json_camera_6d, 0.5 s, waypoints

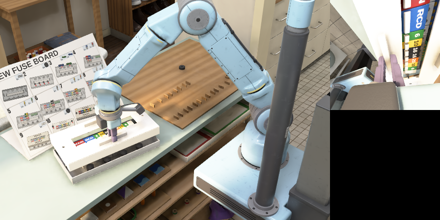R -162 85 1308, 1 80 60, -54 -50 68, 11. Base. Camera 948, -1 -81 -59
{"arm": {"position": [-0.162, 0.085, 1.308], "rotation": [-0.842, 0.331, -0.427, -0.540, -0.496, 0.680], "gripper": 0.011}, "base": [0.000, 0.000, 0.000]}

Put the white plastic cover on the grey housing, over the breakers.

{"arm": {"position": [-0.162, 0.092, 1.313], "rotation": [-0.841, 0.333, -0.426, -0.541, -0.500, 0.676], "gripper": 0.000}, "base": [0.000, 0.000, 0.000]}
